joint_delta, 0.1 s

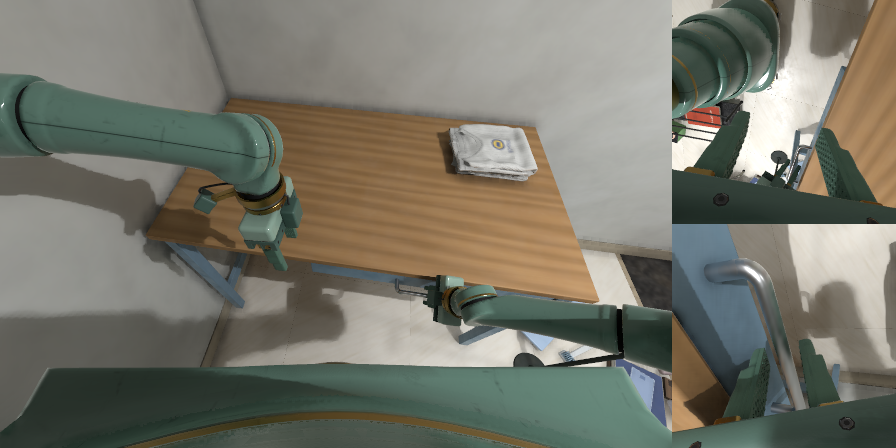R joints 31 49 -89 91 20 -40 10, 345 -255 729, 39 15 -91, -92 15 -37, 28. L joints 94 33 -107 119 114 -83 10, 334 89 1032, -12 -10 -99, 98 -16 -11, 60. Torso joints 439. Base. Head 0 57. Camera 106 0 1462, 54 0 -84, 0 -100 0

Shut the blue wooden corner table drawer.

R499528504548507476507500 B500500500
